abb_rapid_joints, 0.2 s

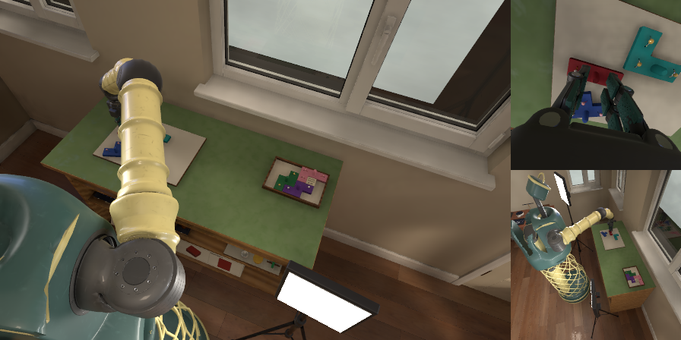R joints 96 -17 31 54 -40 -50 64, 835 223 86, 0 0 -100, -26 -97 0, 31. Torso joints 832. Base. Camera -85 -411 1200, 57 3 -82, 13 -99 6
MoveAbsJ [96.5,-17.1,31.3,54.5,-39.7,-50.0,63.8], vmax, fine, tool0;
g_MoveTo 31.0;
Set_torso [832.1];
Set_base [0.0,0.0,0.0];

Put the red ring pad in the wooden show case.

MoveAbsJ [95.9,-17.2,31.0,54.0,-39.7,-49.9,63.8], vmax, fine, tool0;
